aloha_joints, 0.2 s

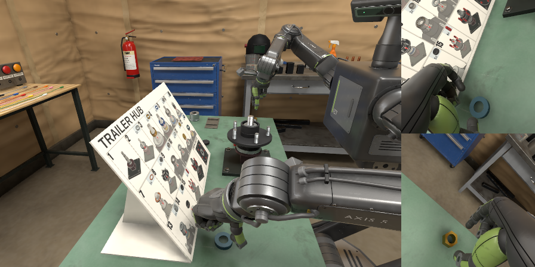R joints 133 48 -127 131 -86 103 -27, 351 -286 87, -2 1 -100, 14 -99 -1, 25, tips 15 19 124, 15 75 125, 6 43 74, -10 40 66, -22 39 59. L joints -49 99 43 94 122 -56 -42, 445 408 37, -4 -4 -100, -72 69 0, 29, tips 16 -16 107, 16 -78 108, 6 -43 74, -10 -40 66, -22 -39 60. Torso joints 322. Base. Camera 428 748 423, 16 -89 -43, -99 -17 -2
[-0.849, 1.728, 0.757, 1.638, 2.133, -0.982, -0.738, 0.31, 0.016, -0.016, 0.107, 0.016, -0.078, 0.108, 0.006, -0.043, 0.074, -0.010, -0.040, 0.066, -0.022, -0.039, 0.060, 2.322, 0.835, -2.221, 2.284, -1.502, 1.804, -0.478, 0.26, 0.015, 0.019, 0.124, 0.015, 0.075, 0.125, 0.006, 0.043, 0.074, -0.010, 0.040, 0.066, -0.022, 0.039, 0.059, 0.322, 0.000, 0.000, 0.000]

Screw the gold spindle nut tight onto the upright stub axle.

[-0.848, 1.729, 0.758, 1.637, 2.133, -0.984, -0.737, 0.31, 0.016, -0.016, 0.107, 0.016, -0.078, 0.108, 0.006, -0.043, 0.074, -0.010, -0.040, 0.066, -0.021, -0.039, 0.060, 2.272, 0.870, -2.245, 2.294, -1.561, 1.806, -0.444, 0.26, 0.015, 0.019, 0.124, 0.016, 0.075, 0.125, 0.006, 0.043, 0.074, -0.010, 0.040, 0.066, -0.021, 0.039, 0.060, 0.321, 0.000, 0.000, 0.000]
